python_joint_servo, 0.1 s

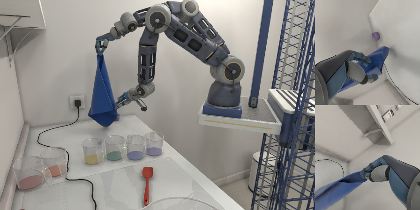R joints -5 36 32 78 120 -27 -128, 833 142 441, 25 7 -97, 93 25 26, 0, tips 11 37 105, 19 36 103, 2 45 107, -8 36 47. L joints 27 51 20 126 -26 -51 -80, 736 155 170, 75 33 -57, -40 92 0, 36, tips 13 -16 104, 20 -65 105, 5 -65 105, -9 -34 55. Torso joints 753. Camera 188 1112 494, 31 -91 -28, -95 -32 2
right.servo_j([-0.083, 0.628, 0.562, 1.365, 2.088, -0.478, -2.226])
right.gripper.move(0.000)
right.move_thumb(0.011, 0.037, 0.105)
right.move_index(0.019, 0.036, 0.103)
right.move_middle(0.002, 0.045, 0.107)
right.move_ring(-0.008, 0.036, 0.047)
left.servo_j([0.464, 0.888, 0.348, 2.201, -0.453, -0.894, -1.403])
left.gripper.move(0.036)
left.move_thumb(0.013, -0.016, 0.104)
left.move_index(0.020, -0.065, 0.105)
left.move_middle(0.005, -0.065, 0.105)
left.move_ring(-0.009, -0.034, 0.055)
torso.move(0.753)

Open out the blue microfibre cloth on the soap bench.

right.servo_j([-0.083, 0.628, 0.563, 1.364, 2.089, -0.480, -2.228])
right.move_thumb(0.015, 0.058, 0.094)
right.move_index(0.017, 0.031, 0.101)
right.move_middle(0.004, 0.031, 0.099)
left.servo_j([0.485, 0.914, 0.364, 2.149, -0.470, -0.858, -1.403])
left.gripper.move(0.039)
left.move_thumb(0.013, -0.013, 0.105)
left.move_middle(0.005, -0.066, 0.106)
left.move_ring(-0.009, -0.034, 0.056)
